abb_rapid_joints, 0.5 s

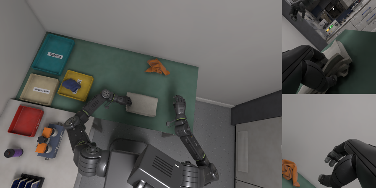R joints -5 46 -20 139 -16 -45 57, 476 -185 251, 69 14 -71, 70 9 71, 26, tips 13 20 104, 18 59 105, 4 59 105, -11 59 102, -23 61 92. L joints 29 37 -53 73 122 -58 -100, 447 105 20, 0 -49 -87, 1 87 -49, 11, tips 14 -31 102, 18 -54 104, 3 -55 104, -11 -52 103, -23 -53 92. Torso joints 800. Base. Camera 156 92 1213, 31 -6 -95, 15 -98 11
T_ROB_R: MoveAbsJ [-4.9,46.1,-19.7,138.9,-15.5,-45.2,57.0], vmax, fine, tool0;
T_ROB_R: g_MoveTo 26.2;
T_ROB_R: Set_thumb [12.7,20.2,104.1];
T_ROB_R: Set_index [17.6,59.0,104.9];
T_ROB_R: Set_middle [3.8,59.1,105.0];
T_ROB_R: Set_ring [-10.8,59.0,102.4];
T_ROB_R: Set_little [-23.1,60.8,91.9];
T_ROB_L: MoveAbsJ [29.0,37.5,-53.3,72.9,122.4,-58.3,-99.5], vmax, fine, tool0;
T_ROB_L: g_MoveTo 11.2;
T_ROB_L: Set_thumb [13.7,-30.7,102.1];
T_ROB_L: Set_index [17.7,-53.9,104.3];
T_ROB_L: Set_middle [3.3,-55.1,104.3];
T_ROB_L: Set_ring [-10.6,-52.3,102.5];
T_ROB_L: Set_little [-23.3,-53.2,91.7];
Set_torso [799.9];
Set_base [0.0,0.0,0.0];

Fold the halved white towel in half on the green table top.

T_ROB_R: g_MoveTo 26.1;
T_ROB_R: Set_thumb [12.6,20.3,104.1];
T_ROB_R: Set_index [17.6,58.9,104.9];
T_ROB_R: Set_middle [3.8,58.3,105.3];
T_ROB_R: Set_ring [-10.0,58.3,102.3];
T_ROB_R: Set_little [-23.1,60.9,91.9];
T_ROB_L: MoveAbsJ [29.8,37.9,-54.5,74.7,120.3,-56.7,-96.7], vmax, fine, tool0;
T_ROB_L: g_MoveTo 0.0;
T_ROB_L: Set_thumb [13.7,-34.4,101.8];
T_ROB_L: Set_index [17.7,-49.3,103.8];
T_ROB_L: Set_middle [3.3,-53.0,104.5];
T_ROB_L: Set_ring [-10.6,-50.3,102.6];
T_ROB_L: Set_little [-23.3,-51.0,91.8];
Set_base [-0.1,0.1,0.0];
